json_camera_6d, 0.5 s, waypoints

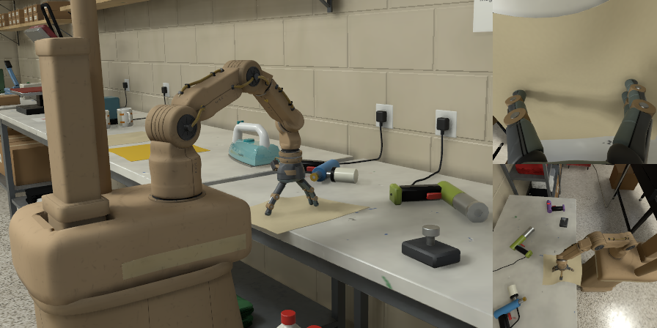R 119 115 1579, 4 98 21, 85 -14 51, 106, tips 0 -74 116, 10 72 118, -10 72 117. Camera 445, -4 -98 -20
{"arm": {"position": [0.119, 0.115, 1.579], "rotation": [-0.532, -0.155, 0.832, 0.846, -0.145, 0.514], "gripper": 0.106, "thumb": [0.000, -0.074, 0.116], "index": [0.010, 0.072, 0.118], "middle": [-0.010, 0.072, 0.117]}}

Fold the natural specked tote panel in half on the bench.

{"arm": {"position": [0.120, 0.123, 1.580], "rotation": [-0.533, -0.159, 0.831, 0.844, -0.158, 0.512], "gripper": 0.106, "thumb": [0.000, -0.081, 0.110], "index": [0.010, 0.082, 0.110], "middle": [-0.010, 0.079, 0.113]}}
